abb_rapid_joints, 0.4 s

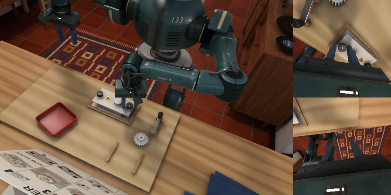R joints 133 83 -106 131 -68 106 44, 293 -327 172, 0 0 -100, 11 -99 0, 50. L joints 97 18 -94 102 96 -87 -69, 401 11 62, -1 0 -100, 46 -89 0, 34. Torso joints 359. Base. Camera 875 207 737, -62 -17 -77, -39 91 11
T_ROB_R: MoveAbsJ [133.1,83.0,-106.5,130.6,-68.4,106.3,43.7], vmax, fine, tool0;
T_ROB_R: g_MoveTo 50.2;
T_ROB_L: MoveAbsJ [96.5,18.0,-94.3,102.1,95.9,-86.6,-69.2], vmax, fine, tool0;
T_ROB_L: g_MoveTo 33.7;
Set_torso [358.5];
Set_base [0.0,0.0,0.0];

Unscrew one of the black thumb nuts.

T_ROB_L: MoveAbsJ [95.9,18.2,-93.7,102.4,95.3,-87.0,-119.6], vmax, fine, tool0;
